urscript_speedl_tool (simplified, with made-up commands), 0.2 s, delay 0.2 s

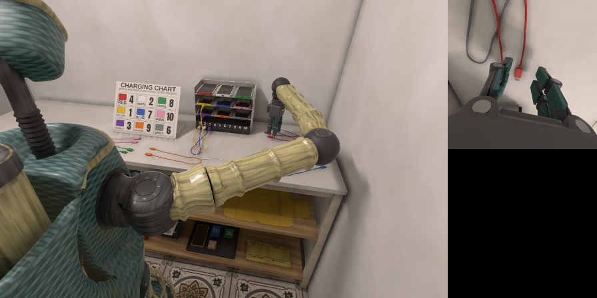R 279 579 1107, -1 100 -1, -51 -1 -86, 48. Base. Camera 1392, 1 54 84, 100 -3 0

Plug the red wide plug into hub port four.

speedl(in_tool([0.000, 0.000, 0.000, 0.00, 0.00, 0.00]), a=5)
rq_move(146)
set_base([0.000, 0.000, 0.00])
